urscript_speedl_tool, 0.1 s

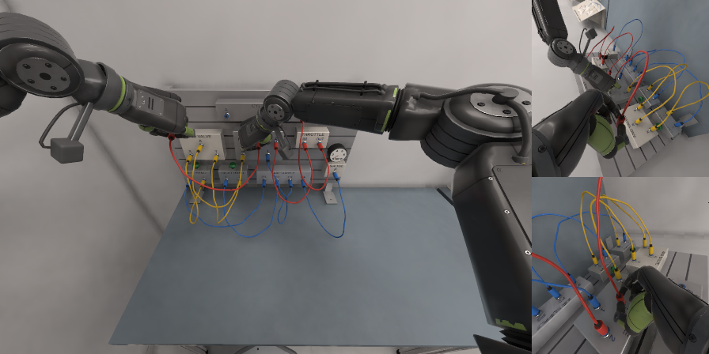R -22 299 504, 20 71 67, -96 29 -2, 2, tips 14 34 106, 19 58 109, 6 45 63, -10 43 55, -22 42 51. L -217 195 382, -29 69 66, -96 -21 -20, 3, tips 17 -33 106, 18 -58 108, 7 -45 64, -10 -43 57, -21 -41 52. Base. Head 0 40. Camera 1444, 0 65 76, 100 0 0

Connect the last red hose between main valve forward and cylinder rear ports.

speedl(in_tool([0.000, 0.000, 0.000, 0.00, 0.00, 0.00]), a=5) # right
rq_move(255) # right
set_thumb([-0.039, -0.090, 0.050]) # right
set_index([-0.020, 0.090, 0.060]) # right
set_middle([0.000, 0.000, 0.000]) # right
set_ring([0.000, 0.000, 0.000]) # right
set_little([0.000, 0.000, 0.000]) # right
speedl(in_tool([0.000, 0.000, 0.000, 0.00, 0.00, 0.00]), a=5) # left
rq_move(255) # left
set_thumb([0.000, 0.000, 0.000]) # left
set_index([0.000, 0.000, 0.000]) # left
set_middle([0.000, 0.000, 0.000]) # left
set_ring([0.000, 0.000, 0.000]) # left
set_little([0.000, 0.000, 0.000]) # left
set_base([0.000, 0.000, 0.00])
set_head([0.00, 0.00])
